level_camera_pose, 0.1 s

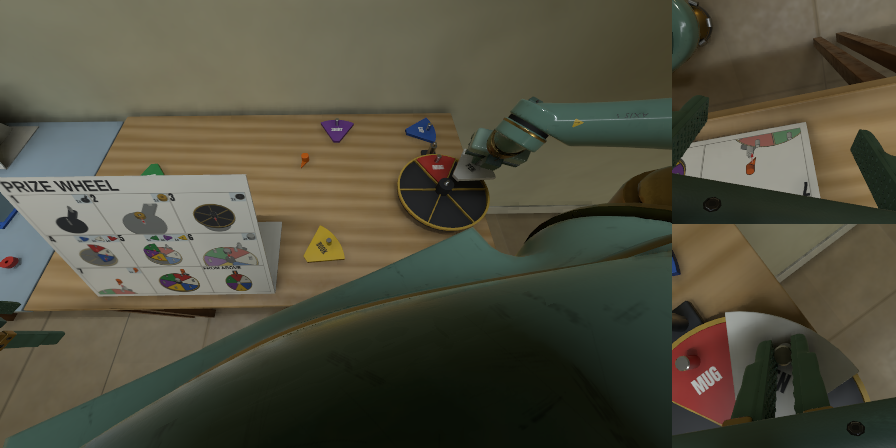R 379 465 406, 23 88 41, 91 -5 -41, 13. L -548 442 15, 0 100 0, -91 0 41, 110. Base. Camera 568, 0 90 43, 100 0 0
R595616352523588541591495459013 L363610254500600500409500541110 B500500500

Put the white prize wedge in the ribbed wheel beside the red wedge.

R595619352523588541591495459000
